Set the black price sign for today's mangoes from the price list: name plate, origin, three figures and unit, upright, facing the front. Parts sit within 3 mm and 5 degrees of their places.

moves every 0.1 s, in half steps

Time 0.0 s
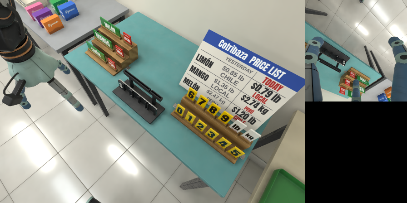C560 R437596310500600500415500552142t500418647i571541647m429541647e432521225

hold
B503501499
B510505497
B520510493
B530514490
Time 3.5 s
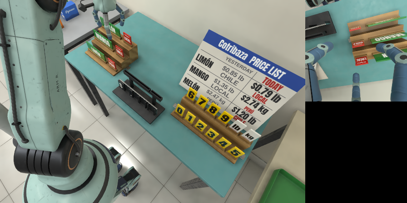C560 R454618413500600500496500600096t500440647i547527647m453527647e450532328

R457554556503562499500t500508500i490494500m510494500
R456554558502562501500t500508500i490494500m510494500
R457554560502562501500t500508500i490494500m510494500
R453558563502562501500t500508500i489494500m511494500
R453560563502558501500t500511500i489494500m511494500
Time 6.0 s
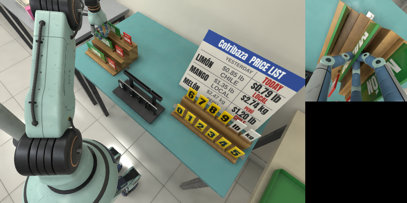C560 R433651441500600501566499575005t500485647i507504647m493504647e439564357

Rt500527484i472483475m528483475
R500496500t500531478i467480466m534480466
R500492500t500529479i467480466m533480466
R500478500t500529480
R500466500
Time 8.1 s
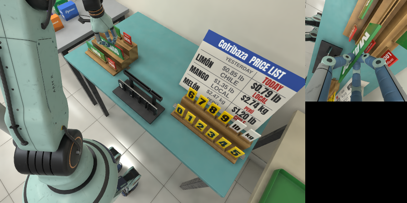C560 R454632403512599506565488575000t500489645i505504645m495504645e447529323

R565488415503502488500
R565488415500500488500
R564488413500500488500
R564490413502502489500
R560494419501502491500
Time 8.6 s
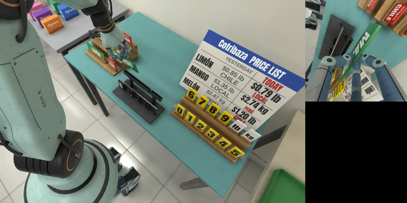C560 R472629379522597508564479574000t500489645i505504645m495504645e450520302

R554500430500500493500
R543506444500500496500
R532510459i468480467
R516508477
hold
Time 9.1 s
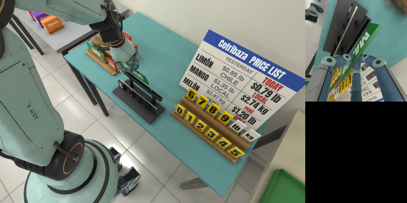C560 R482631366525596509564476573000t500489645i505504645m495504645e450517293

R500500500
hold
R500502500498500499500
R502510501
R502520501
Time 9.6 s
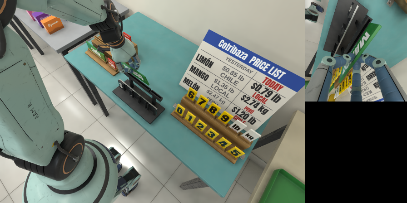C560 R482631366526596508564477574000t500489645i505504645m495504645e450517294

R502520501
R500514500
R497508498497500501500
R497504498495500504500
R501504503490500508500
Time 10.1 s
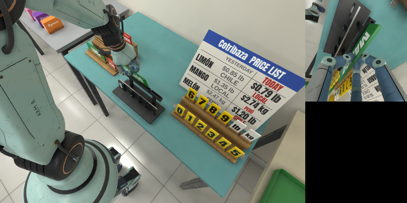C560 R482635365524597506564479574000t500489645i505504645m495504645e451518297

R505506508486500512500
R506506513486500515500
R507508516486500515500
R505508515489500514500m533480467
R503508514494500513500
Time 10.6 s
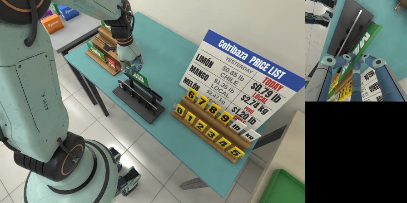C560 R483637368512599495565496576000t500489645i504504645m495504645e455522306

R507510504503500514500
R508514495510500515500
R509516493511500513500
R508514495507500509500
R504510498
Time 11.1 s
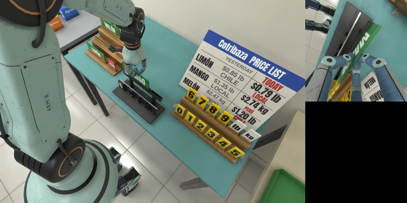C560 R485640368500600500565500576000t500489645i504504645m495504645e458522306

hold
hold
Rt500515492i482488486m519488486
Rt500500499i499500500m501500500
Rt500498500i502501500m498501500
Rt500496500i503502500m497502500
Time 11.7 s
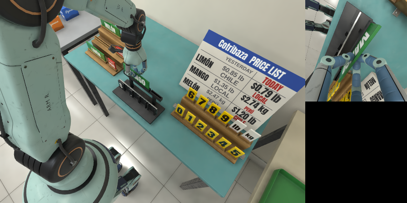C560 R485640367500600500565500576004t500486646i506505646m493505646e458522306

Rt500490500i511506500m489506500
Rt500485500i514507500m487507500
Rt500489501m488506501
Rt500497501i508503501
hold
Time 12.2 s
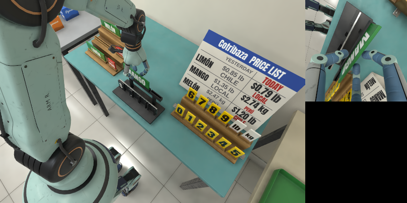C560 R485641368500600500565500576033t500473647i520512646m480512647e458522306

Rm498500500
R500484500
R500458500m499500500
R484448516
R455462543
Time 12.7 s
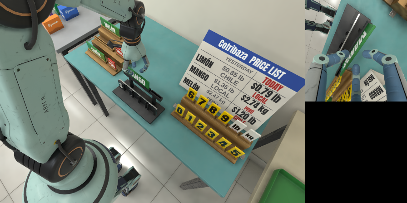C560 R484633369500600500566500576033t500475647i521512647m479512647e456521303

R436482567
R426496579
R425512581
R428530578
R432548574502502501500
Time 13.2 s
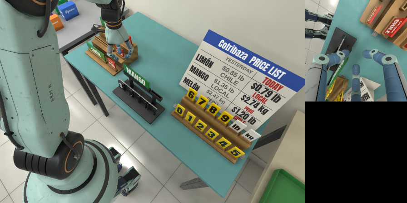C560 R465634388501600499566500576033t500475647i521512647m479512647e453526316

R437564570
R445574560
R454578549
R463570538
R473556530
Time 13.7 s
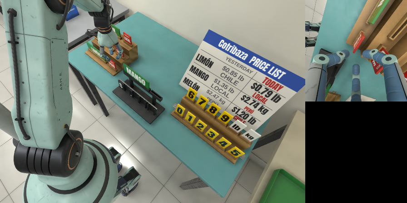C560 R451652404501600499566500575033t500475647i521512647m479512647e449537334

R482538517
hold
hold
hold
hold
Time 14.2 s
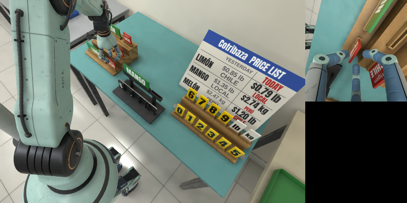C560 R449657406500600500566500575033t500475647i521512647m479512647e449540338

R500514500t500506500i496497500m505497500
R500524500
R500526500t500506500i495497500
R502520501t500506500i495497500m505497500
R502512501t500506500i495497500m505497500
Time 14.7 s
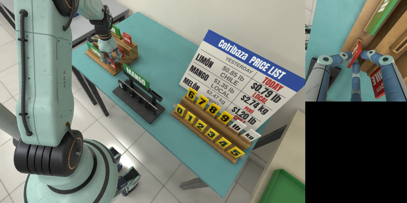C560 R449662406500600500566500575021t500482647i516509647m484509647e449542340

R500504500t500506500i495497500m505497500
Rt500506500i495497500m505497500
Rt500506500i495497500m505497500
Rt500501499i494497499m505497499
Ri494496499m506496499
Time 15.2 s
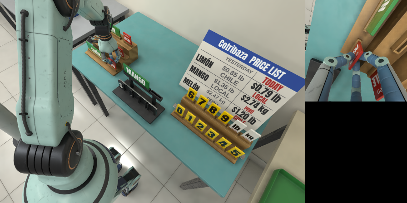C560 R449662406500600500566500575009t500488648i511507648m489507648e449543340

Ri494496499m506496499
Ri494496499m501499499
R500496500t500514493i487491490m513492490
R500492500t500526485i475484477m526484478
R500480500t500533477i467480465m534480465
